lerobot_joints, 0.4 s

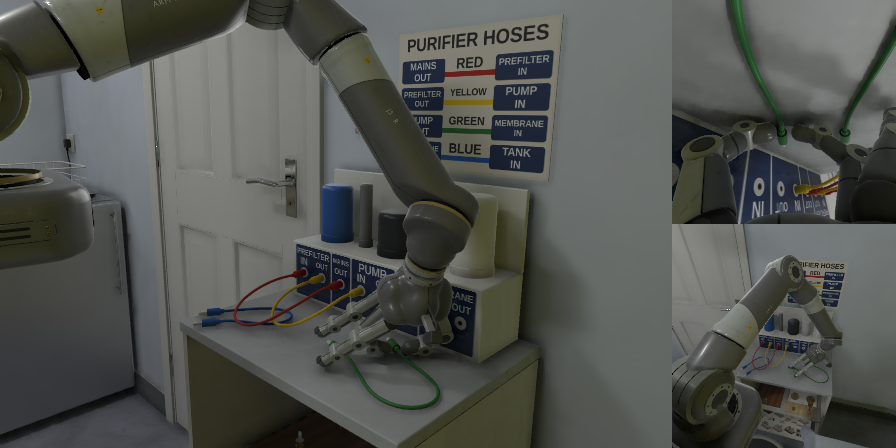R joints 7 62 -26 95 -96 -63 -30, 595 -134 7, 12 42 -90, -89 45 9, 17, tips 0 -21 157, 30 125 157, 0 19 160, -30 124 158. Torso joints 830. Camera 40 -728 394, 57 79 -21, 81 -59 0
{"j1.pos": 6.8, "j2.pos": 61.6, "j3.pos": -25.7, "j4.pos": 95.4, "j5.pos": -95.7, "j6.pos": -63.1, "j7.pos": -30.5, "grip.pos": 11, "thumb_x.pos": 0.0, "thumb_y.pos": -21.4, "thumb_z.pos": 157.2, "index_x.pos": 30.3, "index_y.pos": 124.6, "index_z.pos": 156.9, "middle_x.pos": 0.0, "middle_y.pos": 19.4, "middle_z.pos": 159.9, "ring_x.pos": -30.3, "ring_y.pos": 123.6, "ring_z.pos": 158.1, "t1.pos": 830.2}

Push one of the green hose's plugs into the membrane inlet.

{"j1.pos": 6.9, "j2.pos": 61.9, "j3.pos": -25.7, "j4.pos": 95.4, "j5.pos": -95.7, "j6.pos": -63.0, "j7.pos": -30.4, "grip.pos": 5, "thumb_x.pos": 0.0, "thumb_y.pos": -16.1, "thumb_z.pos": 157.9, "index_x.pos": 30.3, "index_y.pos": 124.8, "index_z.pos": 156.7, "middle_x.pos": 0.0, "middle_y.pos": 14.4, "middle_z.pos": 159.9, "ring_x.pos": -30.3, "ring_y.pos": 125.1, "ring_z.pos": 157.0, "t1.pos": 829.9}
